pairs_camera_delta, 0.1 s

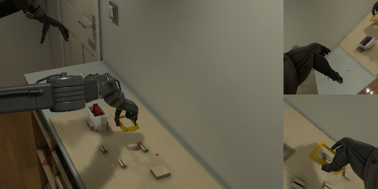R -56 99 1454, -8 85 51, 90 -16 40, 36, tips 13 6 105, 12 72 105, 5 38 53, -8 35 48, -18 35 43. L -358 -223 1630, -1 88 47, -95 14 -28, 81, tips 13 10 103, 18 -89 104, 3 -90 105, -11 -90 102, -24 -88 86. Base. Camera 1767, 1 -88 -48

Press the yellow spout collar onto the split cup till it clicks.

R: position x=-45 y=-36 z=+44 rotation rx=-1.0 ry=-0.4 rz=+0.6 grip=-15 thumb thumb_x=+1 thumb_y=+18 thumb_z=-2 index index_x=+1 index_y=-18 index_z=-2 middle middle_x=+0 middle_y=+0 middle_z=+1 ring ring_x=+0 ring_y=+0 ring_z=+0 little little_x=+0 little_y=+0 little_z=+0 | L: position x=+0 y=+0 z=+0 | base forward=+0 left=+0 turn_left=+0.0
